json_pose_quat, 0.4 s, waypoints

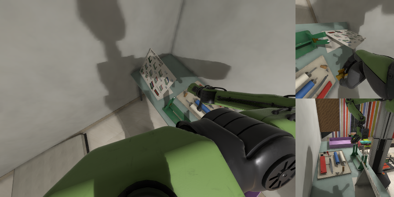R 338 -442 310, 10 -66 -74, 89 40 -23, 22, tips 14 29 124, 21 66 126, 4 66 125, -13 62 121. Base. Camera 110 -19 909, 42 -13 -90, -29 -96 0
{"arm": {"position": [0.338, -0.442, 0.310], "rotation": [0.228, 0.473, 0.805, -0.277], "gripper": 0.022, "thumb": [0.014, 0.029, 0.124], "index": [0.021, 0.066, 0.126], "middle": [0.004, 0.066, 0.125], "ring": [-0.013, 0.062, 0.121]}, "base": [0.000, 0.000, 0.000]}

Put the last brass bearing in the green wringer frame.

{"arm": {"position": [0.282, -0.363, 0.289], "rotation": [0.167, 0.410, 0.871, -0.214], "gripper": 0.008, "thumb": [0.014, 0.040, 0.121], "index": [0.020, 0.059, 0.124], "middle": [0.004, 0.061, 0.123]}}
